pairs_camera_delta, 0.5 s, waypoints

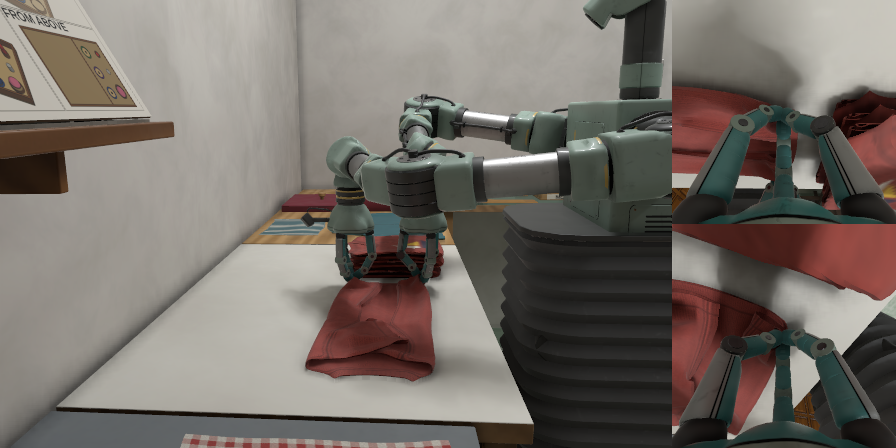R 179 103 1183, 2 98 20, 97 3 -26, 0, tips 0 -9 145, 5 1 147, -8 3 149. L 32 104 1195, 2 98 20, -43 -17 89, 0, tips 0 2 146, 6 -5 148, -9 -6 145. Base. Camera 368, -2 -98 -20

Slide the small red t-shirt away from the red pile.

R: position x=-5 y=-26 z=-31 rotation rx=+3.1 ry=+0.0 rz=-0.3 grip=+27 thumb thumb_x=+0 thumb_y=+19 thumb_z=-12 index index_x=-27 index_y=-14 index_z=-23 middle middle_x=+33 middle_y=-17 middle_z=-27 | L: position x=-3 y=-27 z=-30 rotation rx=+2.8 ry=+0.1 rz=-0.7 grip=+26 thumb thumb_x=+0 thumb_y=-22 thumb_z=-16 index index_x=-29 index_y=+17 index_z=-25 middle middle_x=+25 middle_y=+15 middle_z=-19 | base forward=+0 left=+0 turn_left=+0.0
